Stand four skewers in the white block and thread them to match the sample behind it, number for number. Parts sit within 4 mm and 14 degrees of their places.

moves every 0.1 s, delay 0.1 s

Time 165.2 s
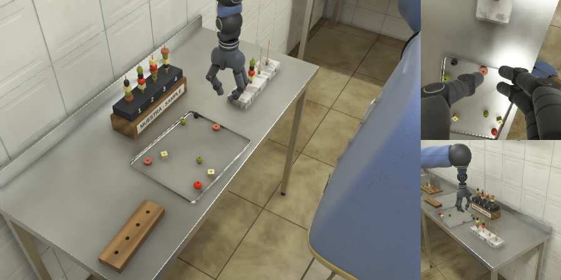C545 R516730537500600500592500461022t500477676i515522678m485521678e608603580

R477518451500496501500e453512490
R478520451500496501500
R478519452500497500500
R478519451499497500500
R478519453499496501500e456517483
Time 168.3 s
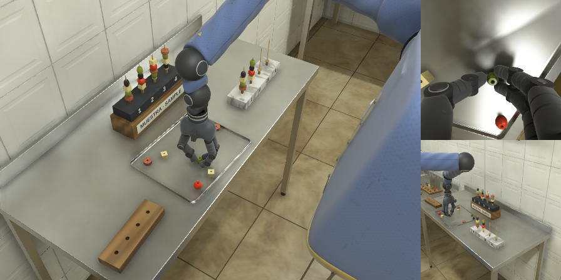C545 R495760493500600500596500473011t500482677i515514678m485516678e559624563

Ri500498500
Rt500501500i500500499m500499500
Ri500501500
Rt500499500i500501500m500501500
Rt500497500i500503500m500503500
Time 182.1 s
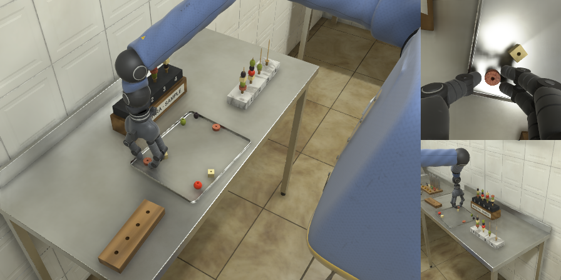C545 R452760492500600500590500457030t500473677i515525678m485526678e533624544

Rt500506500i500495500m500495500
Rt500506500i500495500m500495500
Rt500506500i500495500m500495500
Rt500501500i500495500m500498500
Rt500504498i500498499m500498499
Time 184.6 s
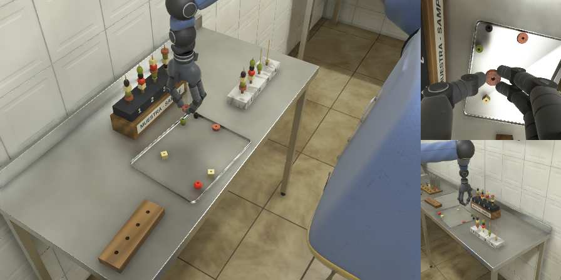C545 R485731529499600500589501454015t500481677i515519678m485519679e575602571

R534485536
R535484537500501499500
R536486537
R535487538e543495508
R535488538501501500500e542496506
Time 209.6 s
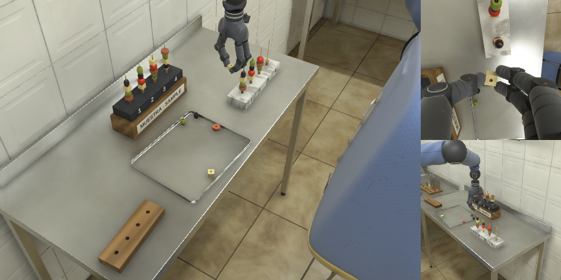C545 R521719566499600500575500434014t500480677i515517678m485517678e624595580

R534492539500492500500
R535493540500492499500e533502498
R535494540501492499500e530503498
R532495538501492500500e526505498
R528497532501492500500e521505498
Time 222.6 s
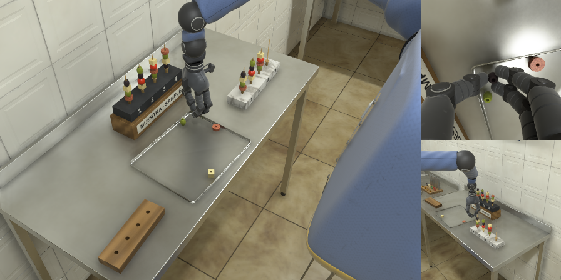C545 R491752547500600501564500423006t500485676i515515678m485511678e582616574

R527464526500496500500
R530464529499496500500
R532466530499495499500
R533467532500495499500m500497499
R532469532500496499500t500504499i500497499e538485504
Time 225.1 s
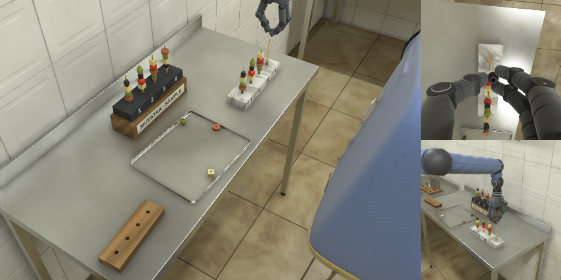C545 R560715619500600500586500449006t500485677i515515678m485512678e657600578

R497508501
R497510501
R498509499
R499508498
R500507498
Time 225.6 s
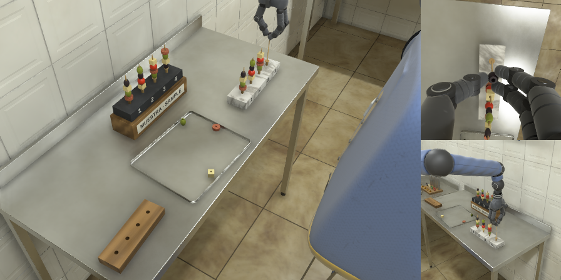C545 R559720619500600500586500449006t500485677i515515678m485512678e655601579

R500508498
R501510498
R501516499
R500521499
R499524499
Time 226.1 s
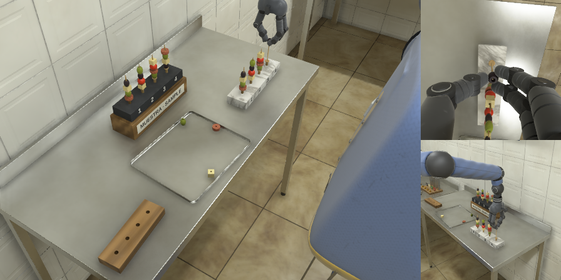C545 R559728619500600500586500449006t500485677i515515678m485512678e653603579

R500524498
R500525498e496516502
R501524498e495518502
R501521498
R500517498
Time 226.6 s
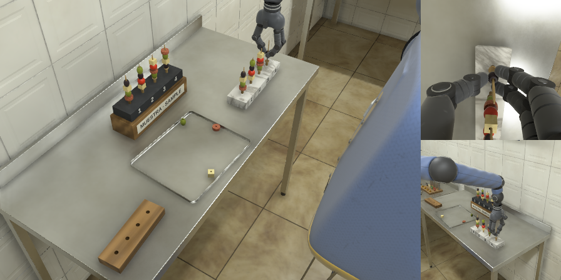C545 R558741619500600500586500449006t500485677i515515678m485512678e650610580

R500510498
R500505498i500498499m500498500
Rt500501500i500499500m500499500
Rt500499500i500501500m500501500
Rt500498500i500502500m500502500
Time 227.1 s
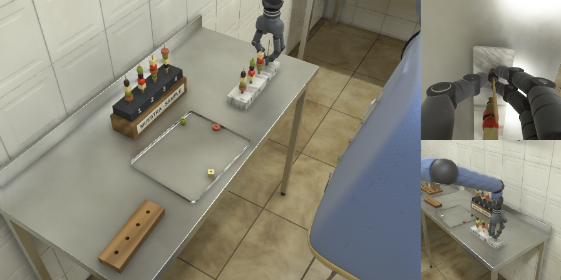C545 R558746619500600500586500449007t500485677i515516678m485512679e649612581

Rt500496500i500504500m500504500
Rt500495500i500505500m500505500
Rt500492500i500508500m500511500
Ri500505500m500509500
hold
Rm500502500
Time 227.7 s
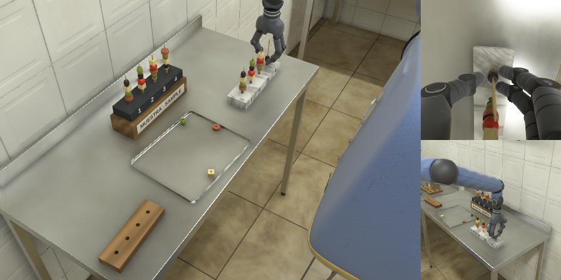C545 R558746619500600500586500449024t500476677i515523678m485522678e649612581

hold
hold
R500486499
R500473499
R500459498
R501452497500499500500e506486498
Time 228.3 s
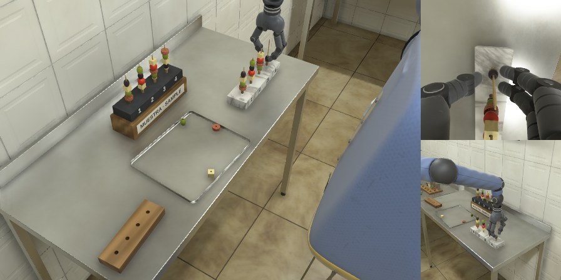C545 R558741619500600501586501449026t500475677i515524678m485524679e651611580

R500451491500495500500e508484497
R499455483499491499500
R499467469499486499500
R498477457500482499500
R497488449500481499500
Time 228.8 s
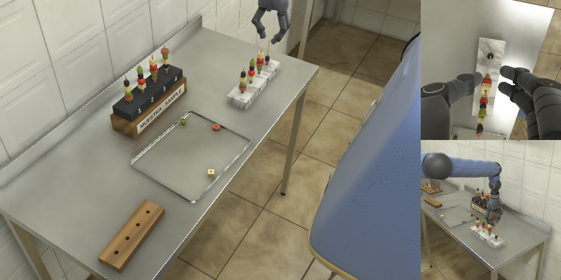C545 R558719613499600501592501460026t500475677i515524678m485524679e658604578

R494493448499481499500e501497500
R490499448499480500500e495497501
R486503449499480500500e490497502
R484507450499481499500
R483507451499481499500
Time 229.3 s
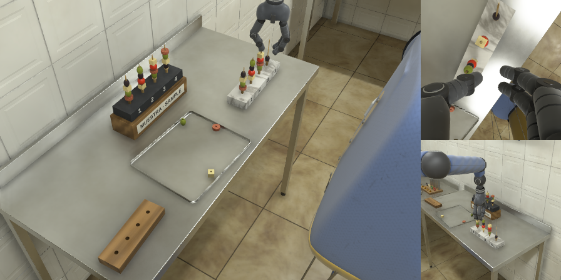C545 R555717587500600501600501494026t500475677i515524678m485524679e658602578

R481509452499481500500
R480510453499481501500e475499504
R480511453499481500500e470497504
R480511453499481500500e468499504
R479512454499481500500e467502504
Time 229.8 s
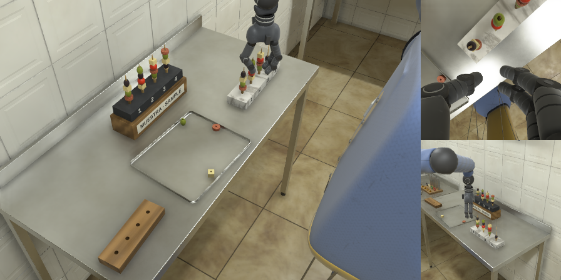C545 R545722563500600501596500529026t500475677i515524678m485524679e644601580

R479512455499481500500e465502503
R479513455499481501500e463503501
R479513454500481501500
R478512455500481501500
R478513455499481500500
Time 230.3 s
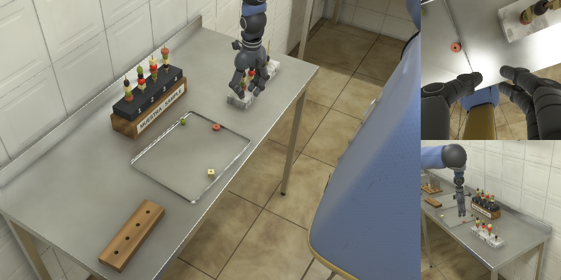C545 R534730539500600501580500560026t500475677i515524678m485524679e622601581

R477513456499481500500e453505495
R478514456500481500500e453505494
R478513456500481500500e451507491
R478513455500481501500e454511490
R478513455499481501500e453510487
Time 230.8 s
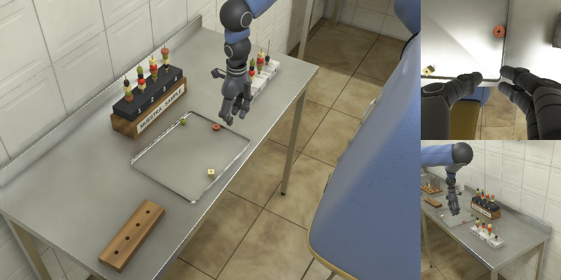C545 R522738516501600501555499584026t500475677i515524678m485524679e595603577

R479514455499481500500
R479514456500481500500
R478513456500481501500
R480512459500481501500
R482510464500482500500e462508481
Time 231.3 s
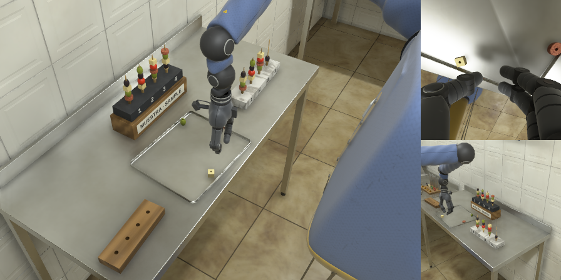C545 R511746493500600501522499597026t500475677i515524678m485524679e568609568

R487507473500484500500e472505485
R492504481499488501500e485503491
R497502491499493501500e496505497
Re502503501
R500498499
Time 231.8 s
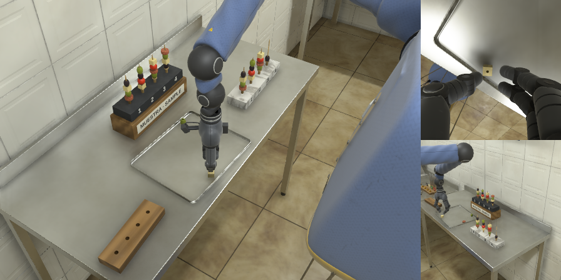C545 R504750481500600500497500600026t500475677i515524678m485524679e554611561

hold
R500500497
R501506495500501500500
R501513494
R501517495501502500500
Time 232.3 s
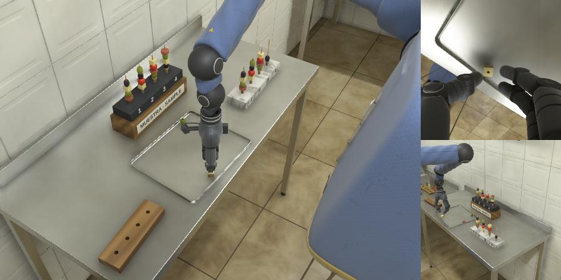C545 R504751480500600500498500600026t500475677i515524678m485524679e554612561

R501517496
R501514497500501500500
R501510498
R501506499
hold
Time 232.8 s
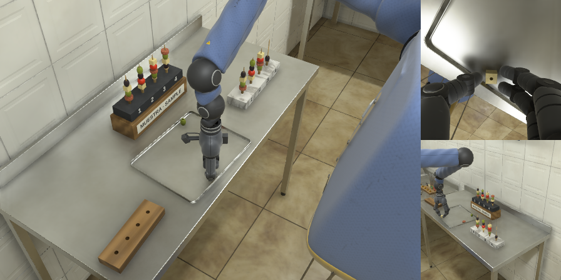C545 R505759479500600500500500600026t500475677i515524678m485524679e552619559

Rt500499500
Rt500504500i500496500m500495500
Rt500505500i500495500m500494500
Rt500505500i500495500m500494500
R500499499t500505500i500495500m500494500
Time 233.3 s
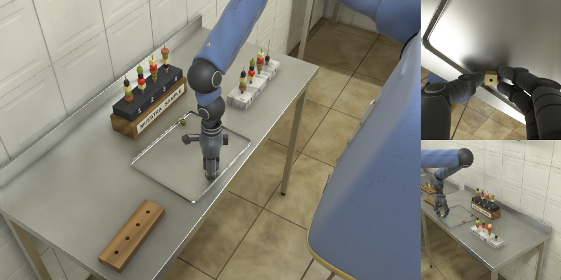C545 R505760479500600500500500600020t500478677i515521678m485520679e552620559

Rt500501500i500495500m500499499
Ri500495500m500499499
Rt500504498i500498499m500496498
Rt500506498m500494499
Rm500495499
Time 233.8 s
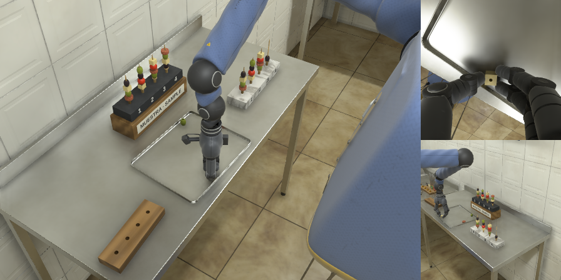C545 R505760479500600500500500600015t500480677i515517679m485518678e552620559

R500498499
R500491499t500504499
R501483500i500497499
R505477509500505500500
R509476520500510500500
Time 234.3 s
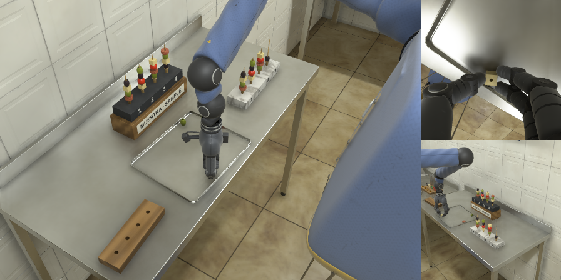C545 R505756479500600500500500600015t500481677i515518678m485518679e552617560

R514476531500514500500t500505498e537480520
R517477538500517500500
R518479541500519500500
R518481541500519499500
R517482543501519499500m500495498
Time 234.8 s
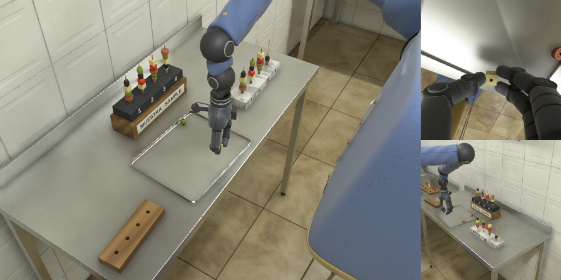C545 R512745496499600500526500597014t500481677i515518678m485518679e572608570

R517482542501519499500t500505498e549489516
R517482542500518500500i500496498e550490513
R518482542500518500500e550491511
R519482543501519499500e549493510
R518481543501519499500i500497499e547494508
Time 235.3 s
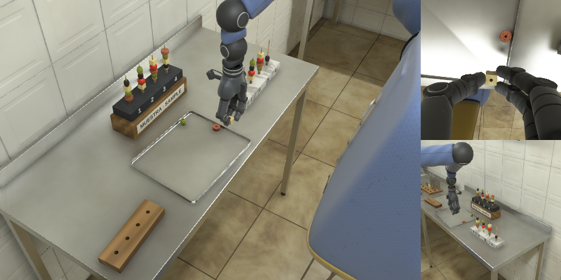C545 R521736519499600500556501583014t500481677i515517678m485518678e598603578

R517482542500519500500e545495505
R518483542501519500500
R518483542501519500500
R517482543501518500500
R518483543500518499500e537498500
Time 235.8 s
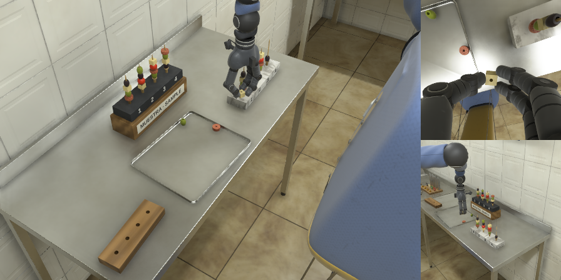C545 R530727543499600500582501558014t500481677i515517678m485518678e623600581

R518483543500519499500e535497499
R518484543501519499500e533500499
R518485543501519500500e531503498
R518487544501519500500e526501497
R519488544501519499500
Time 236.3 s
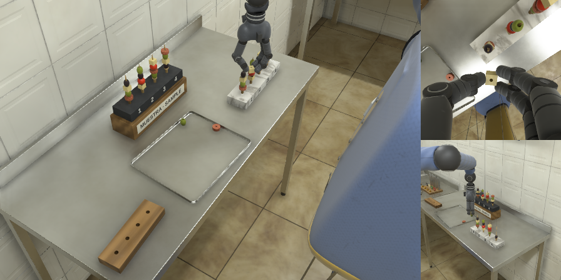C545 R539719567499600500596501527014t500481676i515517678m485518678e641599581

R518489544501519499500
R519490544501519500500
R519492544501518500500
R519493545501518500500e512503498
R519496545501519499500e508502499
